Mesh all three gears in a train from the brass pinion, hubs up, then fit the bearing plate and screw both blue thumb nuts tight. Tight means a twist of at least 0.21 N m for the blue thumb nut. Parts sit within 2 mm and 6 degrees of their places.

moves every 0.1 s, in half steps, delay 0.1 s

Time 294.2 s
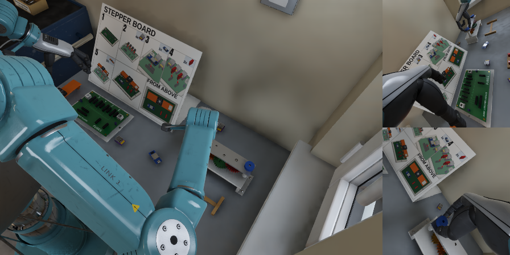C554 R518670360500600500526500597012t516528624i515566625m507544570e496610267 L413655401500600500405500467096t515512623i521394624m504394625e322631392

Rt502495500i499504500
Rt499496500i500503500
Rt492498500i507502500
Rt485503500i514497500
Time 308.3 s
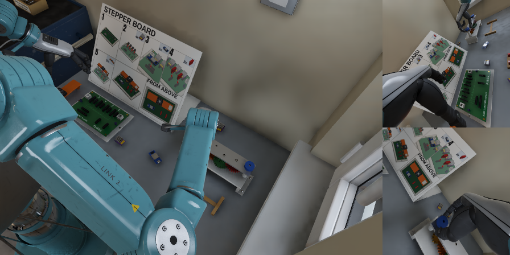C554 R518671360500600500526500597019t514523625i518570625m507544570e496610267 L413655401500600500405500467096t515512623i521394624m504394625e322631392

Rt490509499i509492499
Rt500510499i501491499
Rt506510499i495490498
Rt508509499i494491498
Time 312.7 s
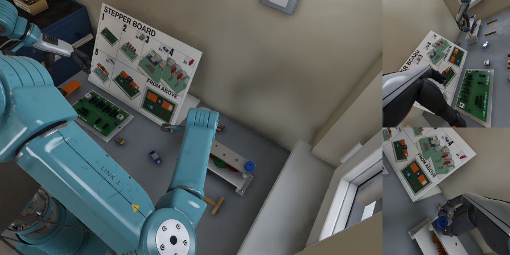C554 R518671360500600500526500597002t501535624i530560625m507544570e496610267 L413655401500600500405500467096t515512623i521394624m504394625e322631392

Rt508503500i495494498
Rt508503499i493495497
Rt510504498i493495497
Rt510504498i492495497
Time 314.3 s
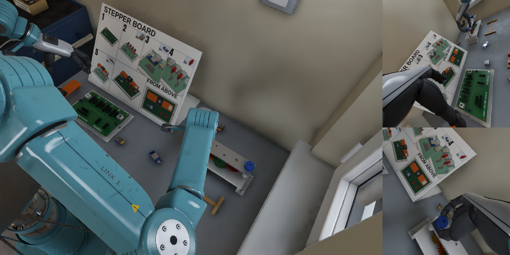C554 R518671360500600500526500597013t501527625i531566625m507544570e496610267 L413655401500600500405500467096t515512623i521394624m504394625e322631392

Rt505510499i496490498
Rt508510499i494490498
Rt508505500i495493498
Ri495494498
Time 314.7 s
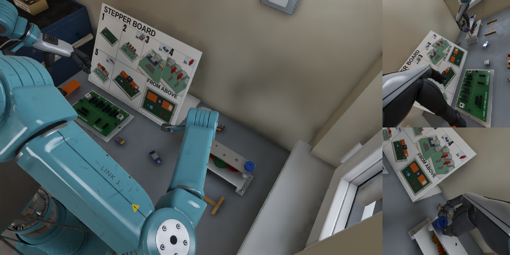C554 R518671360500600500526500597002t501535624i530560625m507544570e496610267 L413655401500600500405500467096t515512623i521394624m504394625e322631392

Rt508504500i494495498
Rt510504499i494495498
Rt511504498i493495497
Rt512505498i492494497
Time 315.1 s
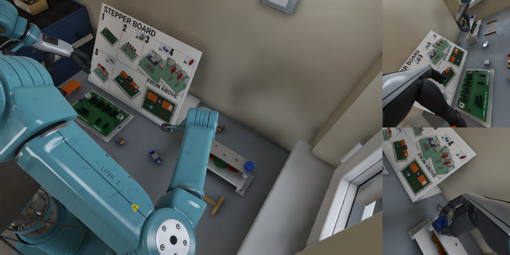C554 R518671360500600500526500597007t505532625i526563625m507544570e496610267 L413655401500600500405500467096t515512623i521394624m504394625e322631392

Rt512506498i492493497
Rt511508498i494492498
hold
Rt504499500i498501500
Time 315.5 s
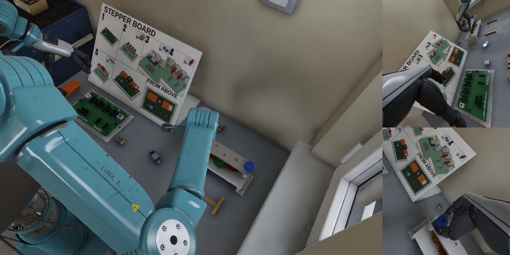C554 R519671360500600500526500597012t515528625i516566625m507544570e496610267 L413655401500600500405500467096t515512623i521394624m504394625e322631392

Rt502496500i499504500
Rt501495500i499505500
Rt496497500i505503500
Rt488501500i512499500
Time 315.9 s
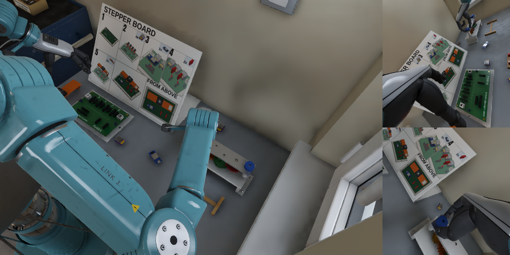C554 R518671360500600500526500597018t517524625i514570625m507544570e496610267 L413655401500600500405500467096t515512623i521394624m504394625e322631392

Rt483506500i516494500
Rt485508499i513492499
Rt494509499i505492499
Rt503510499i498491498
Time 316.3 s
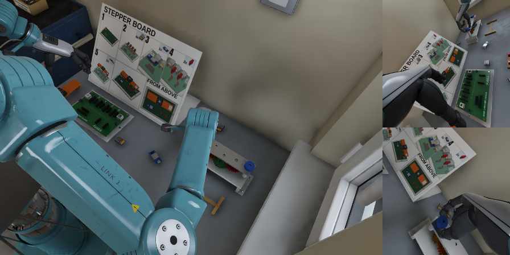C554 R518671360500600500526500597010t499529624i532564625m507544570e496610267 L413655401500600500405500467096t515512623i521394624m504394625e322631392

Rt507510499i494490498
Rt508506500
Rt508504500i495493498
Rt508504500i494494498
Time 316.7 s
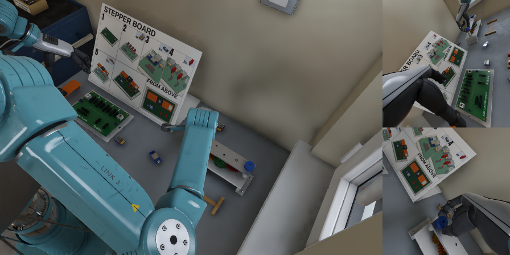C554 R518671360500600500526500597003t501535624i530561625m507544570e496610267 L413655401500600500405500467096t515512623i521394624m504394625e322631392

Rt509504499i493494498
Rt510504498i493494497
Rt511505498i493493497
Rt511506498i493493497
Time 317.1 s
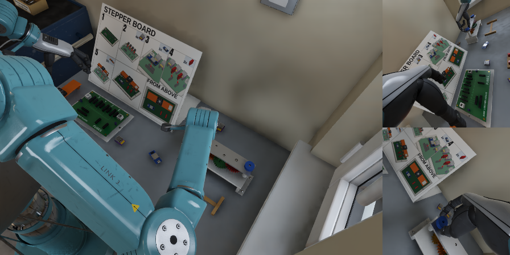C554 R518671360500600500526500597009t507531624i524564625m507544570e496610267 L413655401500600500405500467096t515512623i521394624m504394625e322631392

Rt510507498i494492498
Rt508508498i496491498
Rt504499500i497500500
Rt502496500i498503500
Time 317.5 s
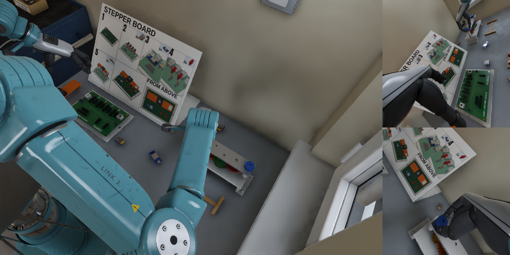C554 R518671360500600500526500597011t515529624i516566625m507544570e496610267 L413655401500600500405500467096t515512623i521394624m504394625e322631392

Rt502495500i499505500
Rt498496499i502504499
Rt491499500i509501500
Rt484504500i515496500
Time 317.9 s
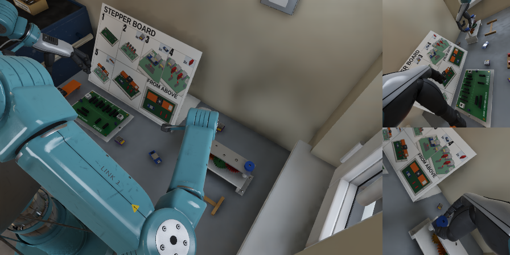C554 R518671360500600500526500597018t517524624i515570625m507544570e496610267 L413655401500600500405500467096t515512623i521394624m504394625e322631392

Rt483507500i515492500
R500500500t490508499i509492499
Rt499509500i500491499
Rt506510499i495490498
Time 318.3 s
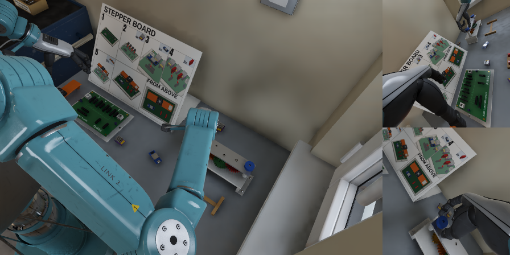C554 R518671360500600500526500597008t499531624i532562625m507544570e496610267 L413655401500600500405500467096t515512623i521394624m504394625e322631392

Rt508510499i494491498
Rt507505500i495494498
Rt507503500
Rt509503499i495495498
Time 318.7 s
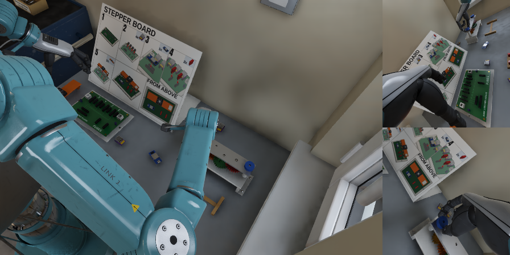C554 R518671360500600500526500597003t502535624i529560625m507544570e496610267 L413655401500600500405500467096t515512623i521394624m504394625e322631392

Rt510503499i494495498
Rt511504498i492495497
Rt511505498i492494497
Rt511506498i493493498
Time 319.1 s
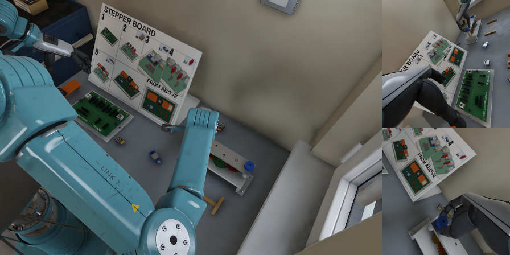C554 R518671360500600500526500597008t507531624i524563625m507544570e496610267 L413655401500600500405500467096t515512623i521394624m504394625e322631392

Rt509508498i495492498
Rt507509498
Rt503498500i498502500
Rt502495500i498505500
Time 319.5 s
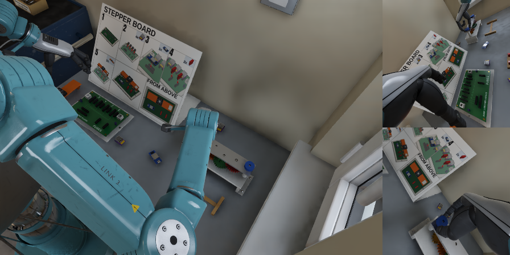C554 R518671360500600500526500597012t516528625i515566625m507544570e496610267 L413655401500600500405500467096t515512623i521394624m504394625e322631392

Rt500495500i499505500
Rt494497500i506503500
Rt486502500i513498500
Rt483506500i516493500
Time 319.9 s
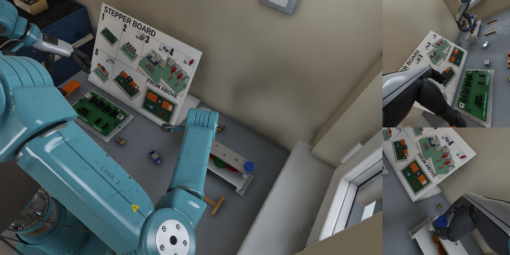C554 R518671360500600500526500597019t513523625i518570625m507544570e496610267 L413655401500600500405500467096t515512623i521394624m504394625e322631392

Rt487509499i512492499
Rt496509499i504492499
Rt504510499i497491498
Rt507510499i494490498
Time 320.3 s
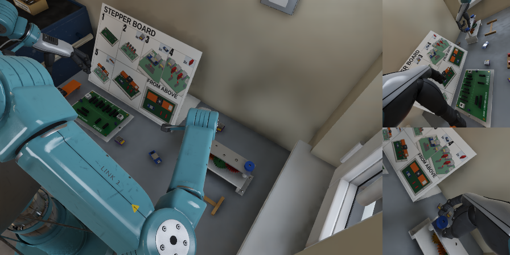C554 R518671360500600500526500597005t499533624i532561625m507544570e496610267 L413655401500600500405500467096t515512623i521394624m504394625e322631392

R500502500t508505500i495493498
Ri495494498
Rt508504500i494494498
Rt510504499i494495498
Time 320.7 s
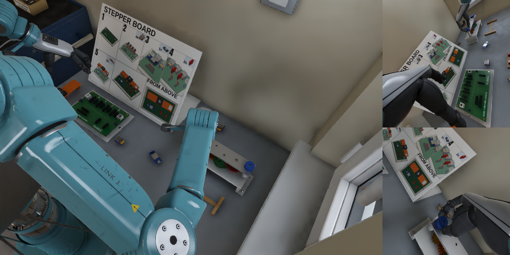C554 R518671360500600500526500597004t502534624i529561625m507544570e496610267 L413655401500600500405500467096t515512623i521394624m504394625e322631392

Rt511504499i493495498
Rt512505498i493494497
Rt512506498i493493498
Rt511508497i494492497
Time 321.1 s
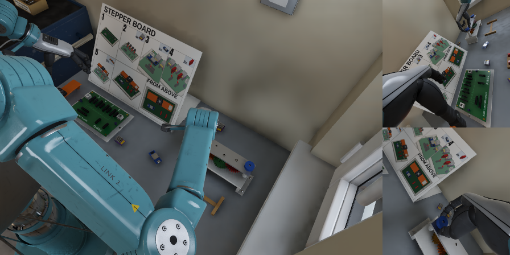C554 R518671360500600500526500597011t509529624i521565625m507544570e496610267 L413655401500600500405500467096t515512623i521394624m504394625e322631392

Rt509509498
Rt505499500i497501500
Rt503496500i499504500
Rt502495500i499505500
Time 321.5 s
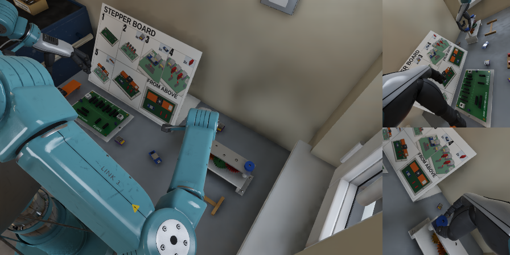C554 R518671360500600500526500597014t515527624i515567625m507545570e496610267 L413655401500600500405500467096t515512623i521394624m504394625e322631392

Rt497497500i503503500
Rt489500500i510500500
Rt483505500i515495500
Rt485508500i515493500
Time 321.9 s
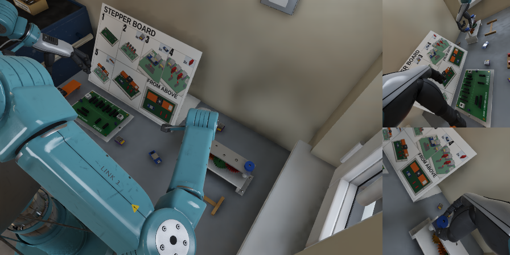C554 R518671360500600500526500597019t513523625i519570625m507544570e496610267 L413655401500600500405500467096t515512623i521394624m504394625e322631392

Rt492509499i507492499
Rt501510499i500491499
Rt507511499i495490498
Rt508507500i494492498
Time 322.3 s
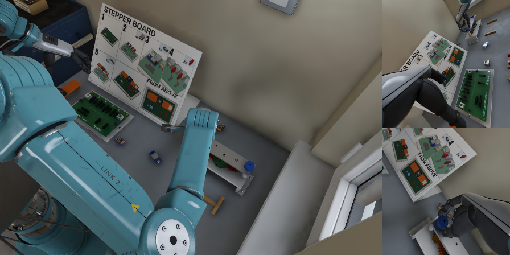C554 R518671360500600500526500597004t500534624i531561625m507544570e496610267 L413655401500600500405500467096t515512623i521394624m504394625e322631392

Rt508505500
Ri494494498
Rt509504499i494494498
Rt510504498i493494497
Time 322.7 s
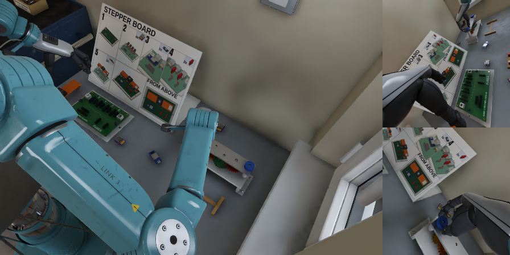C554 R518671360500600500526500597005t503533625i528562625m507544570e496610267 L413655401500600500405500467096t515512623i521394624m504394625e322631392

Rt512504498i493494497
Rt512505498i493493497
Rt512507498i493492497
Rt511507498i495492498
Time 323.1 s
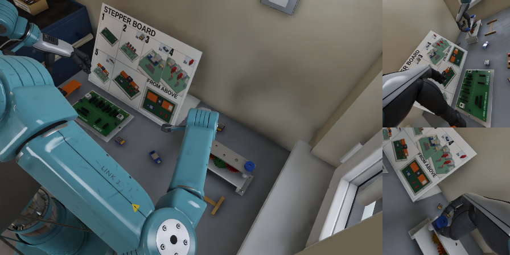C554 R519671360500600500526500597009t508530624i520565625m507544570e496610268 L413655401500600500405500467096t515512623i521394624m504394625e322631392

Rt508497500i496501500
Rt508495500i498503500
Rt508494500i499506500
Rt501496500i501504500
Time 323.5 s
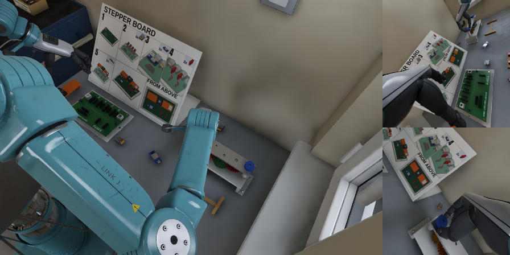C554 R518671360500600500526500597015t516526624i515567625m507545570e496610267 L413655401500600500405500467096t515512623i521394624m504394625e322631392

Rt492498500i507502500
Rt485503500i514497500
Rt483507500i516493500
Rt489509500i511492499
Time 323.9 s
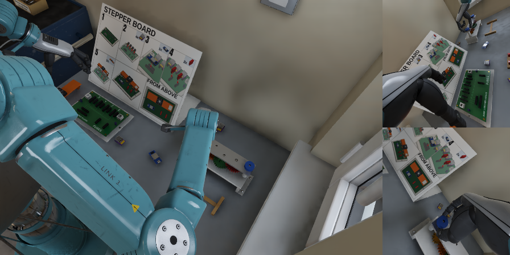C554 R518671360500600500526500597017t506525624i525569625m507544570e496610267 L413655401500600500405500467096t515512623i521394624m504394625e322631392

Rt497509500i502491499
Rt505510500i496490499
Rt508510499i494490498
Rt508505500i495493498
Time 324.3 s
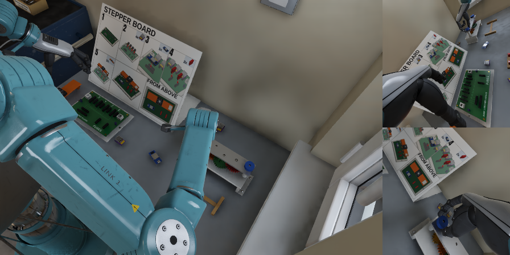C554 R518671360500600500526500597002t501535624i531559625m507544570e496610267 L413655401500600500405500467096t515512623i521394624m504394625e322631392

Ri495495498
Rt508503500i494495498
Rt510503499i493495498
Rt511503498i492495497
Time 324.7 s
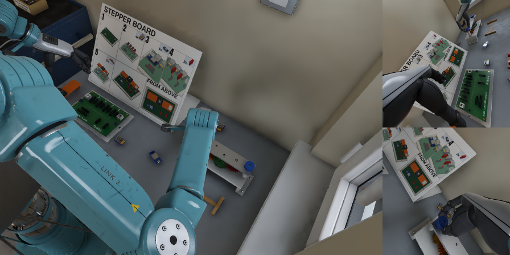C554 R518671360500600500526500597004t503534624i527561625m507544570e496610267 L413655401500600500405500467096t515512623i521394624m504394625e322631392

Rt512504498i492495497
Rt513506498i493494497
Rt512507498i494493498
Rt511508498i497492498
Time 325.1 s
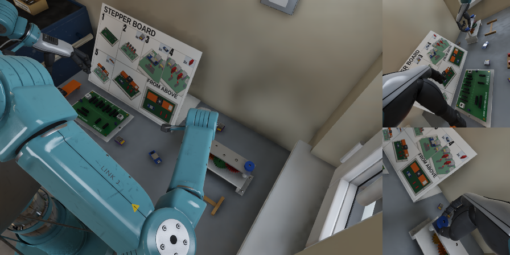C554 R518671360500600500525500597010t509529624i518565625m507544570e496610268 L413655401500600500405500467096t515512623i521394624m504394625e322631392

Rt507497500i497502500
Rt506495500i498504500
Rt504495500i498505500
Rt496497500i504502500
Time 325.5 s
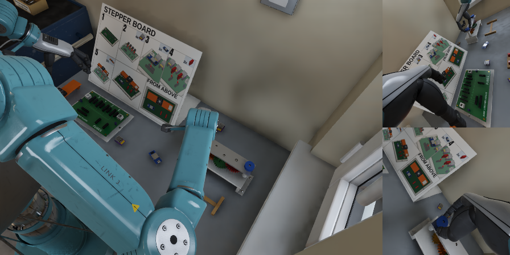C554 R518671360500600500525500597015t515526624i515568625m507545570e496610267 L413655401500600500405500467096t515512623i521394624m504394625e322631392

Rt488501500i512499500
Rt483506500i516494500
Rt486508500i514493500
Rt494509500i506492499
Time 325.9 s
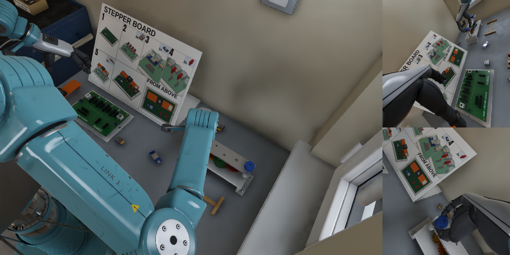C554 R518671360500600500526500597014t502527624i529567625m507544570e496610267 L413655401500600500405500467096t515512623i521394624m504394625e322631392

Rt503509500i498491499
Rt507510500i494490498
Rt508506500i494492498
Ri495494498
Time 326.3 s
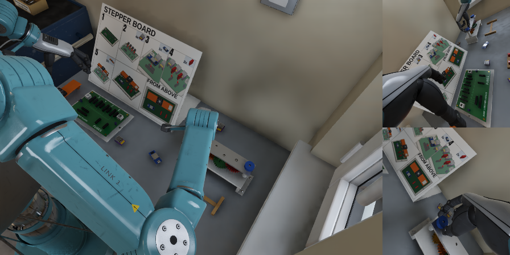C554 R518671360500600500526500597003t501535624i530560625m507544570e496610267 L413655401500600500405500467096t515512623i521394624m504394625e322631392

Rt507504500
Rt508504499i495494497
Rt509504499
Rt510503499i494494498
